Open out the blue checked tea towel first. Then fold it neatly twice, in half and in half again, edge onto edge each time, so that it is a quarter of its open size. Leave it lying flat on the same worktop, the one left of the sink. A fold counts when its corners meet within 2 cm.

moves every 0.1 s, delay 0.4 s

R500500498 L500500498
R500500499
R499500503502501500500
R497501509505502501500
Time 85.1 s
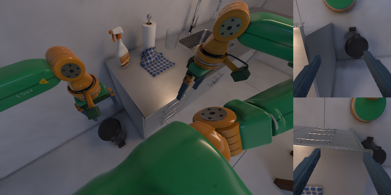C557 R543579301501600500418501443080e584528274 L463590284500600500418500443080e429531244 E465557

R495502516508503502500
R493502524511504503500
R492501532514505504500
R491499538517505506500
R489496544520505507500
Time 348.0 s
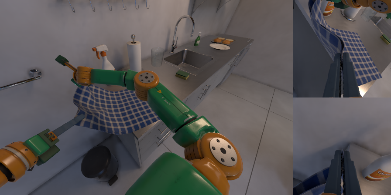C545 R417573354440547565558470575003e502547302 L446572292520541589582443508003e412545193 E458545

R514482499494507506500 L513482501502505509500
R517486503495507505500 L517485504503505508500
R520489507496506504500 L521488507503505507500
R522492510496505504500 L524490510503505507500
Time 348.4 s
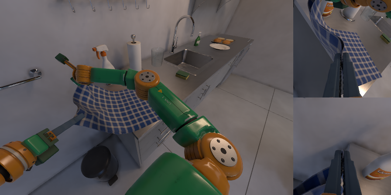C545 R418572354441547565560472575003e503546302 L446571292520541589583445507003e413544193 E458545

R523494511495505504500 L526492510503505506500
R524495510495506504500 L526495510503505506500
R525498509496507504500 L526498509503505506500
R525500509496507504500 L526499509504505507500
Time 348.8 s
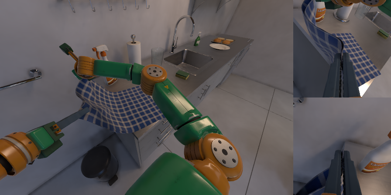C545 R425565356444547568569483570003e507543305 L453564295521540589590456498003e413539197 E458545

R525501510495508504500 L526501509504505507500
R525501510495508505500 L525501509503505506500
R523502509496507504500 L522501508502505506500
R519502507496506503500 L518501506502504505500
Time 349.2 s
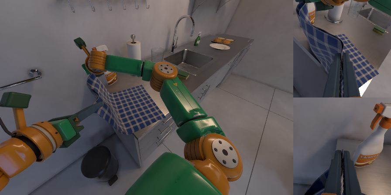C545 R435564360446548569576492565003e515543308 L464562299523539589593465491003e415537207 E458545

R511500503 L511501502502502503500
L504500499
hold
R499500498
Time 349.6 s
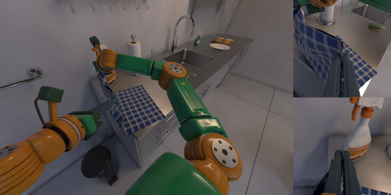C545 R444564364450550571582501557003e522544310 L474563303526538589595475483003e418536217 E458545

R500500499500500501500
hold
hold
L499499498
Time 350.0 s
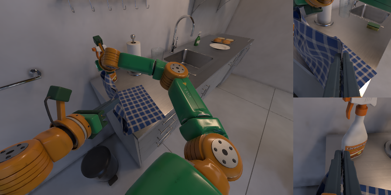C545 R446564365451551571583502555003e523544310 L475563304526538589595476482003e420536219 E458545

hold
hold
hold
hold
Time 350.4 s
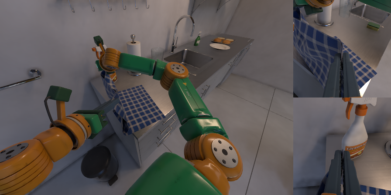C545 R446565365451550571583503555003e523544310 L475563304526538589595476482003e420536219 E458545

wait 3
R501500498 L502501499
R505503500500502500500 L506503500501500502500
R510507503500504501500 L511506502501500504500
R515510506499505501500 L516509503501500506500
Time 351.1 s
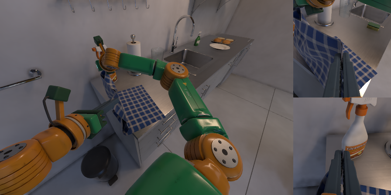C545 R446565365451550571583503555003e524544311 L475563304526538589595476482003e419536219 E458545

R517512506499505501500 L518511504501500507500e515497520
R516512506499505501500 L517512504501500507500e515498519
R514512505499505502500 L515512504500500506500e514501518
R513513505499504502500 L513512504500500505500
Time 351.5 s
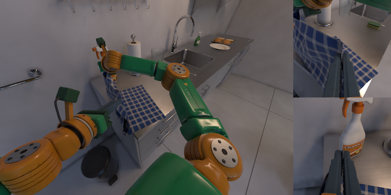C545 R449566367453550573585504552003e525545311 L478565305525538589596480482003e421536222 E458545

R512513504499503501500 L512513504500500505500
R512514505499503501500 L512514504500500504500
R512514505499503501500 L513514504500500504500
R513514505499503501500 L513514504501501504500
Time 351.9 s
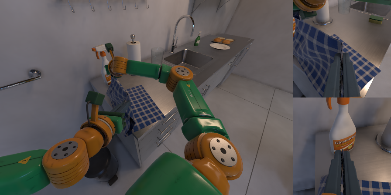C545 R454571369456550575588506547003e529547312 L484569307521539590598488482003e427536230 E458545

R514514505499502501500 L513514505501502503500
R514515505499502502500 L514515505500502502500
R514514505499502502500 L514515505500501502500
R512513505499502501500 L512513504501501502500
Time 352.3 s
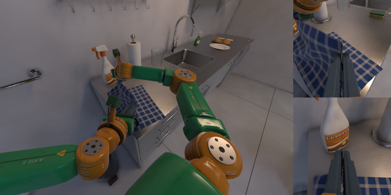C545 R460578372459550576590509543003e532550312 L490576310518541590598495483003e433538237 E458545

R510511504 L510510502501501502500
R506506501500501500500 L506506500
hold
R500499498
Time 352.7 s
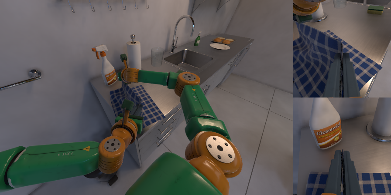C545 R466584375460550576591511541003e537553312 L496582313518541590598499481003e438542242 E458545

hold
hold
hold
hold
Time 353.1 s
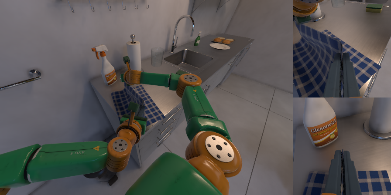C545 R468587376460550577591512540003e538555312 L498585314518541590598500480003e441545244 E458545

R499499498
hold
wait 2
R500497499 L501496499
R501494499 L502492500
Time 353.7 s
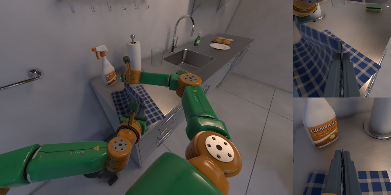C545 R468587376460550577591512540003e538554312 L498585314518541590598500480003e441545244 E458545

R502492500 L502489501
R502491500e501494500 L502488500e501496499
R502492500 L502489500e502493499
R501493500 L502491500
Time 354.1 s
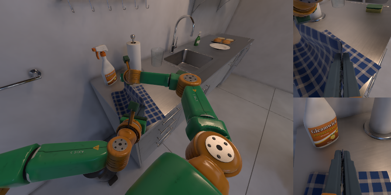C545 R467586376460550577591512540003e538554312 L498584314518541590598500480003e441544244 E458545

L501494500
hold
R500499498 L500499498
hold
